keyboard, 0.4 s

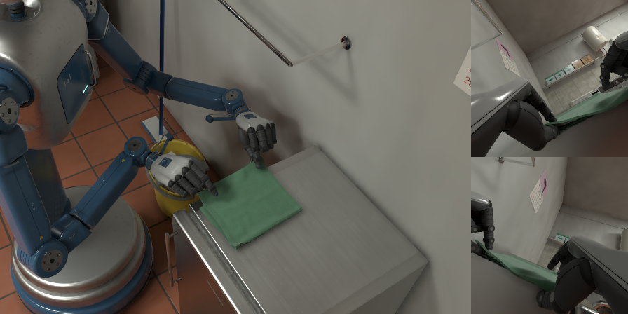R -30 1309 997, 73 55 -39, 36 -81 -47, 37, tips 21 26 177, 22 107 178, 9 62 105, -14 57 94, -30 55 85. L 136 1293 1112, 27 55 -79, -29 83 48, 0, tips 19 -46 176, 25 -66 176, 9 -64 89, -14 -61 80, -32 -59 73. Camera 2176, 3 75 66, 100 -4 0

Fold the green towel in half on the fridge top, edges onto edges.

R> a2 r15 w1
